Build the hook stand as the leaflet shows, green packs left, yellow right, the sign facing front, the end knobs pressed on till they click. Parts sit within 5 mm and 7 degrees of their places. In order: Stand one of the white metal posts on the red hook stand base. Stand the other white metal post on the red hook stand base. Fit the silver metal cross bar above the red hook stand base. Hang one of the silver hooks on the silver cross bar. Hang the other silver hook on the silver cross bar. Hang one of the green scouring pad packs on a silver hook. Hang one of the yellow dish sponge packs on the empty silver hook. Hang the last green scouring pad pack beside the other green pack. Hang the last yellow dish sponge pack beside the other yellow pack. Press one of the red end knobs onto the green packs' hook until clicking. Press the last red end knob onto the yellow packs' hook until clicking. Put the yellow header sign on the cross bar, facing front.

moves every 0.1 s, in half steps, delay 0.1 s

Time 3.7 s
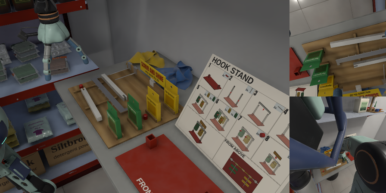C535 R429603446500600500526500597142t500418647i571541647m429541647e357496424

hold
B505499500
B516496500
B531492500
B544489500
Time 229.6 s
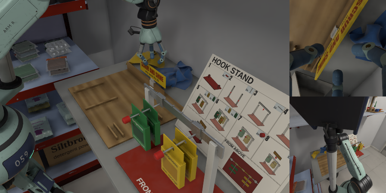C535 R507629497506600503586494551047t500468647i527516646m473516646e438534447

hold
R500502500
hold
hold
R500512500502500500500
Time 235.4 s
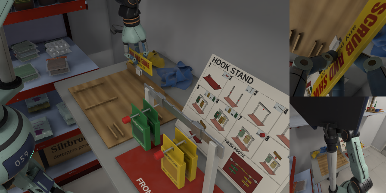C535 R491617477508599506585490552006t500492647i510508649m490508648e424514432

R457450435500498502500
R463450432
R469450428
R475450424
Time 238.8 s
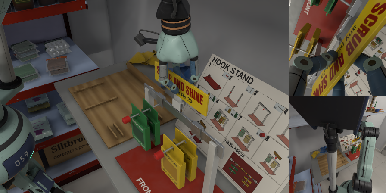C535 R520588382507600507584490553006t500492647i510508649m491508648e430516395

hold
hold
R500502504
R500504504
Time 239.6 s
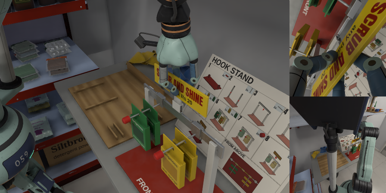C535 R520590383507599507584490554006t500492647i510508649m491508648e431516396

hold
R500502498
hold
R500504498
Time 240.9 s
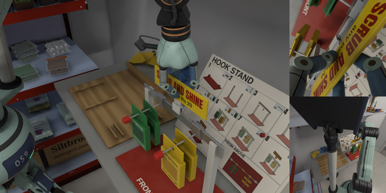C535 R520592383507599507584490554006t500492647i510508649m491508648e431516395

R502510500
R500508500
R500508500
R500508500
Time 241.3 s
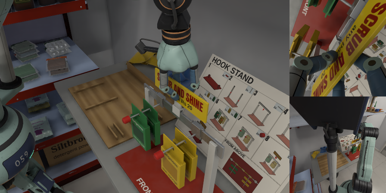C535 R520594383507599507584490554006t500492647i510508649m491508648e431517395

R500508500
R500506502
R500504502
R500504500
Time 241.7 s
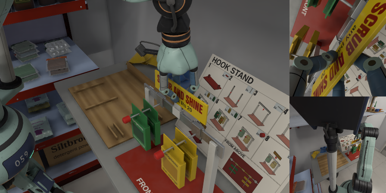C535 R520595383507599507584490554006t500492647i510508649m491508648e431517395

hold
R500502500
hold
hold
R500504500
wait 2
Rt500494499i505503500m495503500
hold
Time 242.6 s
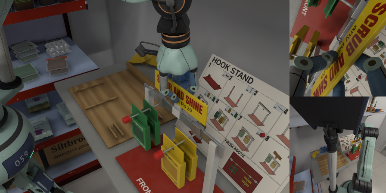C535 R520595383507599507584490554006t500492647i510508649m491508648e431517395

R500504502t500494499m495503500
Rt500494499i505502500m495502500
R500500500t500492500i505502499m495502499
Rt500489501i505501499m494501499
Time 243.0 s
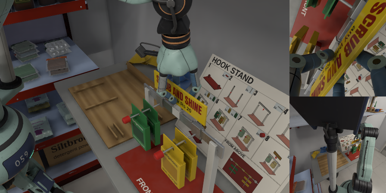C535 R520596383507599507584490554020t500484645i515511649m485511648e432517395

Rt500488502i505501499m494502500
Rt500487502i506502500m493503501
Rt500487501i506503500m493504501
Rt500488500i506503500m493504500
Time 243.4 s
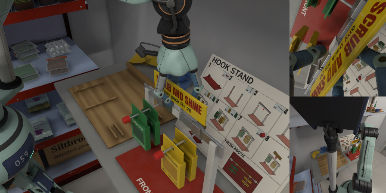C535 R520596383507599507584490554036t500470647i521512648m479513647e432517395

Rt500488500i507503500m493504500
Rt500488499i507504500m492504500
Rt500502499i508504499m494503499
Rt500494499i516509499m486508499
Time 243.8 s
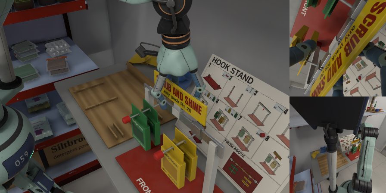C535 R520596383507599507584490554062t500453647i530517648m469518648e432517395

Rt500483500i524514499m477513499
Rt500468500i530518500m470517500
Rt500472500i528517499m472516499
Rm482510499
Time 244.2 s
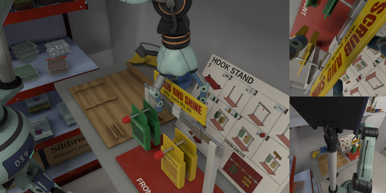C535 R520596383507599507584490554120t500431647i558534648m442534648e432517395

Rt500492500
Rt500496500i502501500
hold
Rt500500499
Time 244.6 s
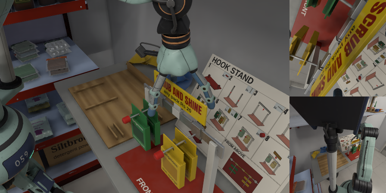C535 R520596383507599507584490554142t500417647i571541647m429541647e432517395

R500498500t500501500
R502488500504500496500
R504472500507500489500
R502456502511500483500
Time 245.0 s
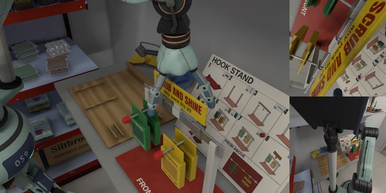C535 R520595383508599508584489554142t500418647i571541647m429541647e431517395

R498446502514500477500
R492442499516500473500
R483442493516500473500
R459446485515500479500
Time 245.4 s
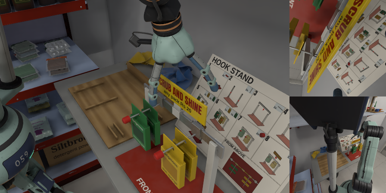C535 R520584383524596518580470552142t500418647i571541647m429541647e422510394

R432452479511500483500
R414464480
R407480486502500498500
R409492492500500502500
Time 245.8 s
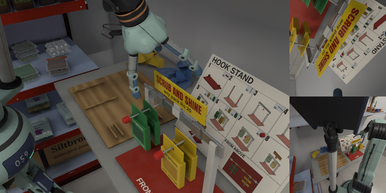C535 R507574380536590525576456548142t500418647i571541647m429541647e405502396

R405496495498498504500
R403496495498498506500
R403496495498500506500
R416498496
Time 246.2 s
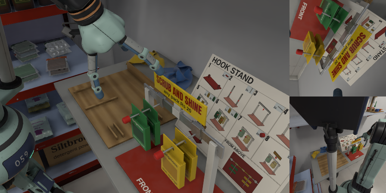C535 R487572378535590525576457549142t500418647i571541647m429541647e390496402

R438500498498500504500
R456502501
R470500502498500504500
R484498501
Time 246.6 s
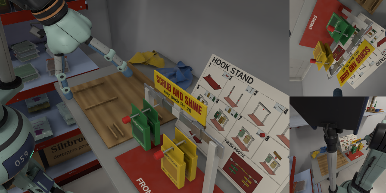C535 R472572378534591524577459549142t500418647i571541647m429541647e379495408

hold
hold
hold
hold
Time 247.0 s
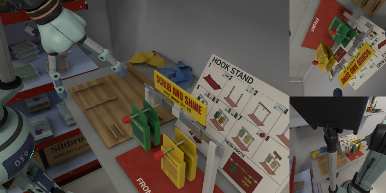C535 R470572378533592523577460549142t500418647i571541647m429541647e378495408

hold
hold
hold
hold
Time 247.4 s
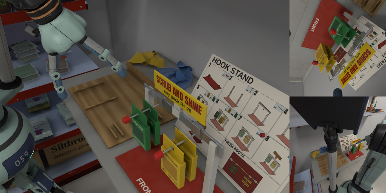C535 R470572378533592523577460549142t500418647i571541647m429541647e378495408

hold
hold
hold
hold
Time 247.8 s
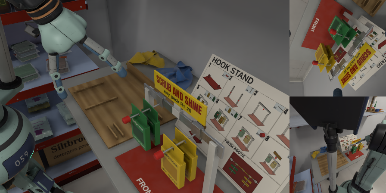C535 R470572378533592523577460549142t500418647i571541647m429541647e378495408

done
